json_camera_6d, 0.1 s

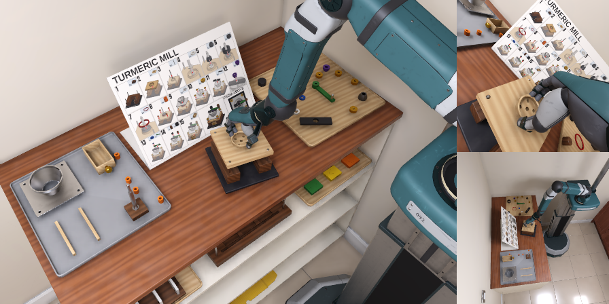R 35 -39 1195, 1 61 79, -70 -56 45, 49, tips 16 16 124, 21 79 125, 4 80 125. Base. Camera 1029, -1 -62 -78
{"arm": {"position": [0.035, -0.039, 1.195], "rotation": [-0.714, 0.559, -0.422, -0.700, -0.557, 0.447], "gripper": 0.049, "thumb": [0.016, 0.016, 0.124], "index": [0.021, 0.079, 0.125], "middle": [0.004, 0.080, 0.125]}, "base": [0.000, 0.000, 0.000]}

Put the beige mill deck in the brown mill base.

{"arm": {"position": [0.035, -0.037, 1.197], "rotation": [-0.714, 0.559, -0.422, -0.700, -0.558, 0.447], "gripper": 0.034, "thumb": [0.017, 0.042, 0.118], "index": [0.020, 0.059, 0.121], "middle": [0.005, 0.071, 0.123]}, "base": [0.000, 0.000, 0.000]}
